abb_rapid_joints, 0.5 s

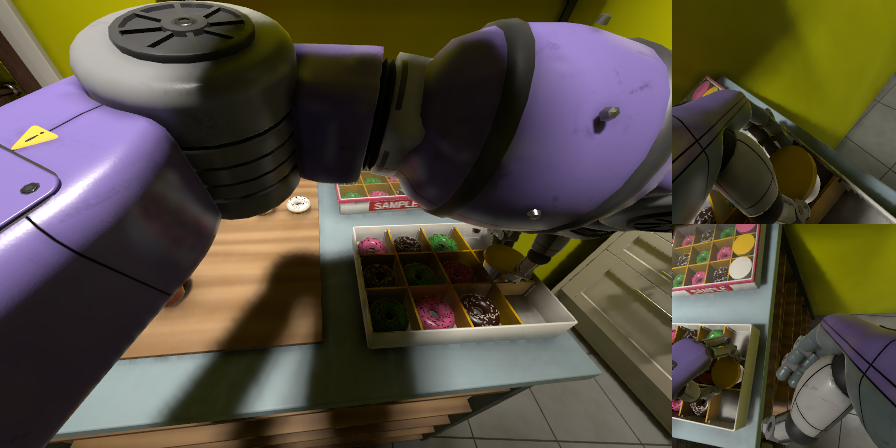R joints 133 84 -65 75 -63 111 -148, 411 -440 181, -41 68 -61, 81 -3 -59, 39, tips 15 20 124, 21 74 125, 4 74 125, -12 75 122. L joints 145 -21 -93 82 70 -78 87, 432 -287 58, 0 -1 -100, -93 36 0, 54, tips 15 -12 124, 24 -81 126, 7 -81 125, -10 -42 57. Torso joints 231. Base. Camera 222 -6 320, 76 -5 -65, -7 -100 0
T_ROB_R: MoveAbsJ [133.5,84.2,-65.1,74.6,-62.6,111.5,-148.2], vmax, fine, tool0;
T_ROB_R: g_MoveTo 39.3;
T_ROB_R: Set_thumb [14.7,19.7,124.4];
T_ROB_R: Set_index [20.6,73.8,125.2];
T_ROB_R: Set_middle [4.3,74.2,125.1];
T_ROB_R: Set_ring [-12.2,75.4,121.6];
T_ROB_L: MoveAbsJ [145.1,-21.1,-93.4,82.1,69.8,-78.3,86.7], vmax, fine, tool0;
T_ROB_L: g_MoveTo 54.0;
T_ROB_L: Set_thumb [14.9,-12.4,124.4];
T_ROB_L: Set_index [23.7,-81.2,125.6];
T_ROB_L: Set_middle [6.8,-81.5,125.0];
T_ROB_L: Set_ring [-9.9,-42.5,57.1];
Set_torso [230.7];
Set_base [0.0,0.0,0.0];

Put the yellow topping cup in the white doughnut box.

T_ROB_R: MoveAbsJ [133.4,84.2,-65.2,74.7,-62.6,111.3,-148.3], vmax, fine, tool0;
T_ROB_R: Set_thumb [14.9,19.7,124.5];
T_ROB_R: Set_index [20.5,74.0,125.2];
T_ROB_R: Set_middle [4.3,74.1,125.3];
T_ROB_L: MoveAbsJ [143.4,-21.3,-93.0,82.0,68.1,-79.1,86.5], vmax, fine, tool0;
T_ROB_L: g_MoveTo 39.9;
T_ROB_L: Set_thumb [15.5,-15.9,124.4];
T_ROB_L: Set_index [22.7,-79.8,125.6];
T_ROB_L: Set_middle [6.8,-79.1,125.2];
T_ROB_L: Set_ring [-9.8,-41.5,60.9];
Set_base [-0.2,0.2,0.0];
